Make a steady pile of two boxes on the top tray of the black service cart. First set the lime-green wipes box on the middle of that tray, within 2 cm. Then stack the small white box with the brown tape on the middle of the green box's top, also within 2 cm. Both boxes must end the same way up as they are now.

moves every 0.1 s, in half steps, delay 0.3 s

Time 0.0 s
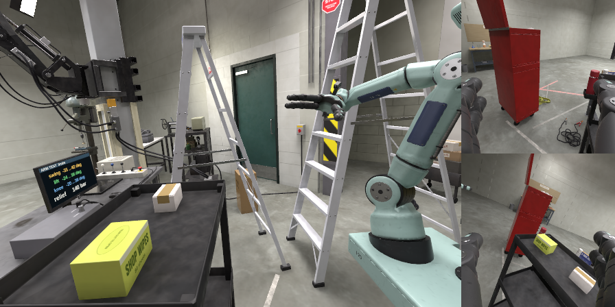C512 R572506441427507432434466567152t500408677i515590678m485590678e667488412 L554532250403507478478492597152t500592677i515409678m485409678e705513292

hold
R500496500 L500494500
R500482500e500482500 L500482500e500482500
R500466500e500464500 L500466500e500464500
R500452500e500454500 L500452500e500456500
R500448500e500456500 L500448500e503458499
R500448500e500456500 L500448500e503458499
R500456500e500456500 L500456500e500456500
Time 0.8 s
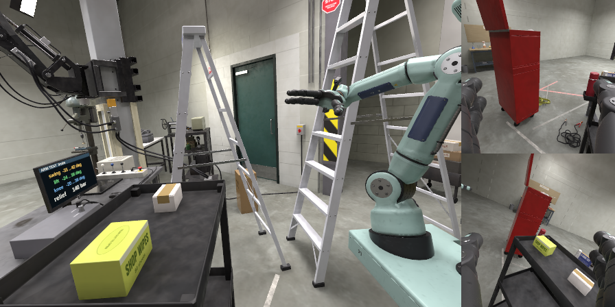C512 R572500441427507432434466567152t500408677i515590678m485590678e667482412 L553525251403507478478492597152t500592677i515409678m485409678e705507292

R500458500e500456500 L500458500e500456500
R499462502e499456502 L500462500e497456501
R499472502e499460502 L500472500e497456501
R500488500 L500488500e497474501
hold
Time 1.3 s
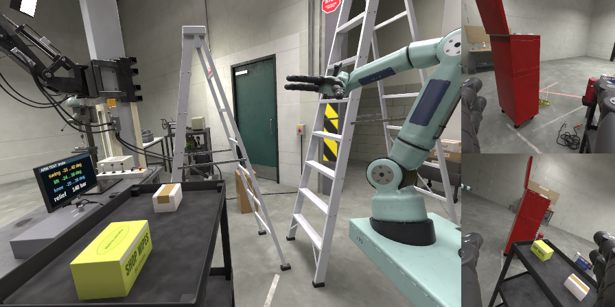C512 R572487441427507432434466567152t500408677i515590678m485590678e667470412 L553513251403507478478492597152t500592677i515409678m485409678e705495292

hold
hold
hold
R496502500
R477510501503498499500
R456522502505498496500
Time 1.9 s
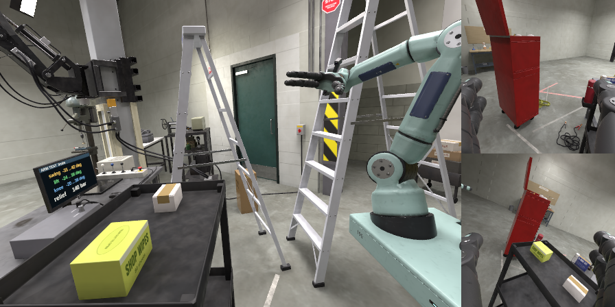C512 R572486441427507432434466567152t500408677i515590678m485590678e667467412 L554511251403507478478492597152t500592677i515409678m485409678e705492292

R433534503506498494500
R417542504507496495500
R409546502510496494500e435482545
R406548502510496494500e434486544
R406548502510498494500e436490548
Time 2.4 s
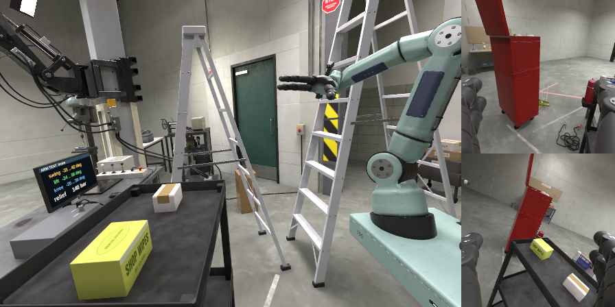C512 R561492441429512431432466565152t500408677i515590678m485590678e658464419 L554511251403507478478492597152t500592677i515409678m485409678e705492292

R406546502510498494500e442494553
R407546501510498494500e447496558
R407548496511498492500e450500564
R406546493511498492500e453506568
R405544491510498494500
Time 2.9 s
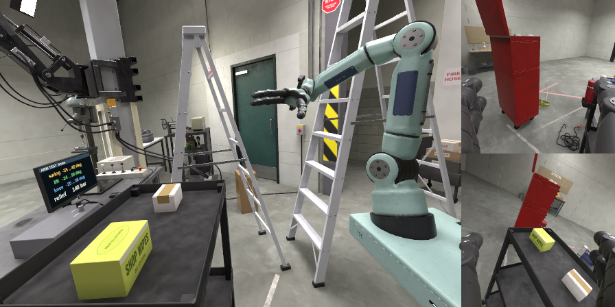C512 R536505441434522428426465557152t500408677i515590678m485590678e642461435 L554511251403507478478492597152t500592677i515409678m485409678e705492292

R409544488510498494500
R414542484511498492500
R419540482511498492500
R423536480510498494500
R423534475509498496500
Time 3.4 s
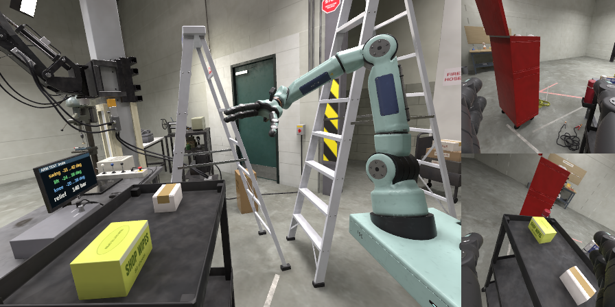C512 R512517439439532427421465550152t500408677i515590678m485590678e630466459 L553511251403507478478492597152t500592677i515409678m485409678e705492292

R423532471512498495500
R422532468512498495500e431552563
R424532464510498494500e425548544
R427530462509498496500e421540522
R429530456510498494500e420534501
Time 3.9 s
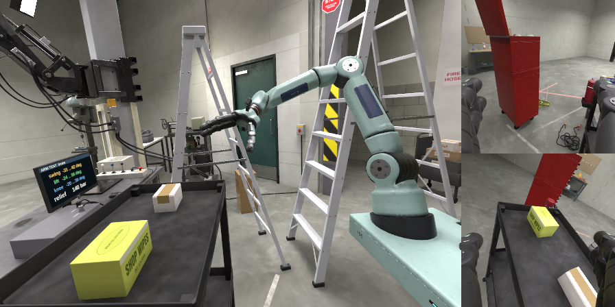C512 R491527433445542428417466544152t500408677i515590678m485590678e614479483 L554511251403507478478492597152t500592677i515409678m485409678e705492292

R429530451510498494500
R429530447512498495500
R426528443512496495500
R425528440513496493500
R423532437514496491500
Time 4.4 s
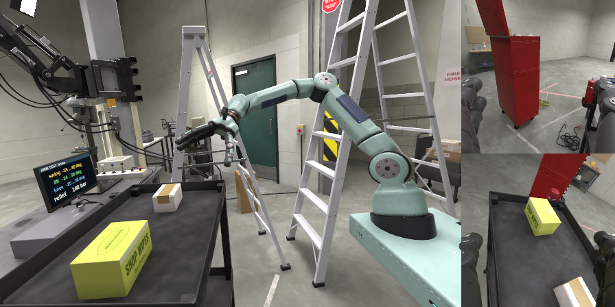C512 R472536421450551429413468538152t500408677i515590678m485590678e591489484 L554511251403507478478492597152t500592677i515409678m485409678e705492292

R421532436514496491500
R423532437514496491500
R426532438512496495500
R431530441508496497500
R436530446506498497500
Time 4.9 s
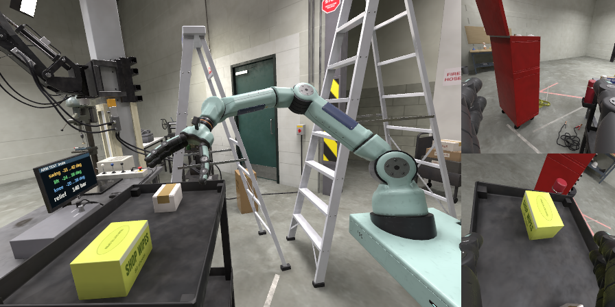C512 R450545404460563433409472529152t500408677i515590678m485590678e565501468 L553511251403507478478492597152t500592677i515409678m485409678e705492292

R446526453505500498500
R456522459505500498500
R469514472504500500500
R485508485
hold
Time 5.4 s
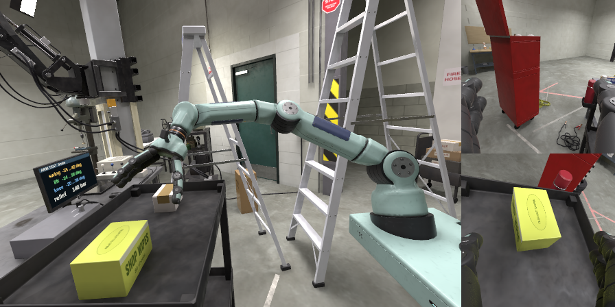C512 R435552391464568436407474524152t500408677i515590678m485590678e547517447 L553511251403507478478492597152t500592677i515409678m485409678e705492292

R499498502500500500500
hold
hold
R496518482
R495538463t500502500i500499500m500499500
